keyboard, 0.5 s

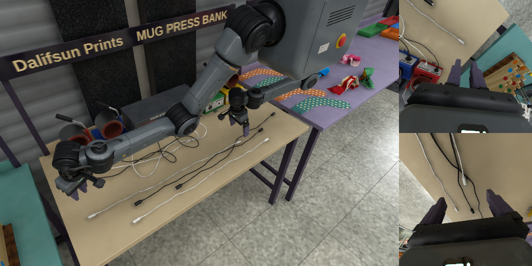R 205 822 967, 18 98 12, -54 0 84, 94. L -398 699 492, -22 97 13, -48 0 -88, 23. Base. Camera 1730, 0 66 75, 100 0 0

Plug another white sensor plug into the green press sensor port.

L> a37 f64 w40 i1 q25
